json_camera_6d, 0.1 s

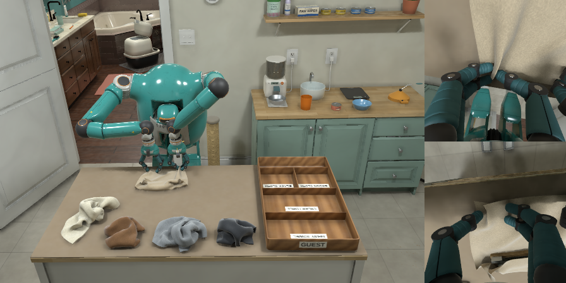R -299 139 1957, 6 87 48, 100 -2 -8, 35, tips 0 -29 144, 12 24 145, -12 22 146. L -166 133 1968, 7 87 49, -99 12 -6, 3, tips 0 8 140, 12 -12 143, -12 -12 143. Base. Camera 1878, -3 -87 -48
{"right": {"position": [-0.299, 0.139, 1.957], "rotation": [0.061, -0.487, 0.871, 0.996, -0.021, -0.081], "gripper": 0.035, "thumb": [0.000, -0.029, 0.144], "index": [0.012, 0.024, 0.145], "middle": [-0.012, 0.022, 0.146]}, "left": {"position": [-0.166, 0.133, 1.968], "rotation": [0.112, 0.478, -0.871, -0.991, 0.119, -0.063], "gripper": 0.003, "thumb": [0.000, 0.008, 0.140], "index": [0.012, -0.012, 0.143], "middle": [-0.012, -0.012, 0.143]}, "base": [0.000, 0.000, 0.000]}

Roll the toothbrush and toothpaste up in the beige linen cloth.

{"right": {"position": [-0.297, 0.142, 1.959], "rotation": [0.060, -0.489, 0.870, 0.996, -0.031, -0.086], "gripper": 0.023, "thumb": [0.000, -0.029, 0.145], "index": [0.012, 0.023, 0.147], "middle": [-0.012, 0.021, 0.147]}, "left": {"position": [-0.168, 0.133, 1.967], "rotation": [0.112, 0.479, -0.871, -0.991, 0.117, -0.063], "gripper": 0.022, "thumb": [0.000, 0.021, 0.146], "index": [0.012, -0.021, 0.147], "middle": [-0.012, -0.021, 0.147]}, "base": [0.000, 0.000, 0.000]}
